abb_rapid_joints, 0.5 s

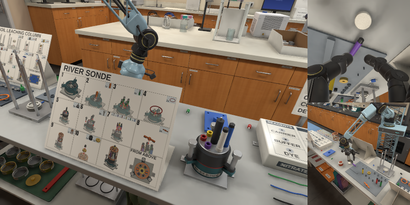R joints 3 61 -33 90 54 61 112, 709 -221 78, -5 33 -94, -99 -10 2, 22, tips 0 -24 176, 30 124 158, 0 21 178, -30 125 157. Torso joints 606. Base. Camera 3 -413 480, 86 6 -51, 11 -99 6
MoveAbsJ [3.0,61.1,-33.3,90.0,53.9,60.9,112.1], vmax, fine, tool0;
g_MoveTo 22.3;
Set_thumb [0.0,-24.2,175.7];
Set_index [30.3,124.1,157.6];
Set_middle [0.0,21.4,177.7];
Set_ring [-30.3,125.0,156.7];
Set_torso [606.1];
Set_base [0.0,0.0,0.0];

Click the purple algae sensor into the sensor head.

MoveAbsJ [12.3,62.8,-27.6,90.0,64.0,67.0,117.0], vmax, fine, tool0;
g_MoveTo 22.7;
Set_thumb [0.0,-24.6,175.4];
Set_index [30.3,125.6,156.0];
Set_middle [0.0,21.7,177.9];
Set_ring [-30.3,124.6,156.6];
